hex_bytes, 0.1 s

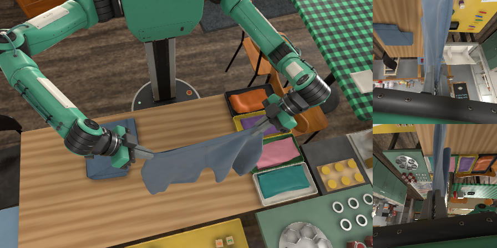R -91 744 231, 69 73 2, -24 21 95, 3. L 243 745 313, -61 73 -31, 23 -21 -95, 3. Base. Camera 1293, 3 91 41, 100 -3 0

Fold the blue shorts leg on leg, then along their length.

824779825810800800FDD8248888287F77FD816FFF800800800
